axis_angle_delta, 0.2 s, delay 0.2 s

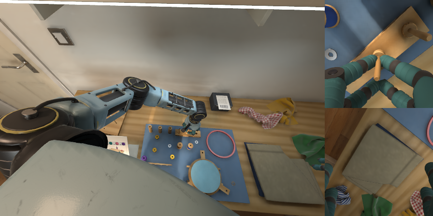R 378 -441 322, 0 0 -100, 50 87 1, 112, tips 19 -66 131, 19 66 131, -19 66 131, -19 -66 131. L 452 27 48, -1 0 -100, 34 94 0, 0, tips 18 8 131, 19 -9 131, -19 -4 130, -19 6 130. Base. Head 29 57. Camera 115 31 751, 47 26 -84, 48 -88 0

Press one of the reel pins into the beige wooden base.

right position: 0.0 0.0 0.0; rotation: -0.27 -0.96 0.00 0.1; index: 0.0 0.0 0.0; middle: 0.0 0.0 0.0; ring: 0.0 0.0 0.0
left position: 0.0 0.1 2.7; gripper: 0.0; thumb: 0.0 -1.2 -0.6; index: 0.0 1.9 -1.0; middle: 0.0 1.6 -1.0; ring: 0.0 -1.7 -0.9
base: 0.0 0.0 0.0
head: 0.0 -0.1
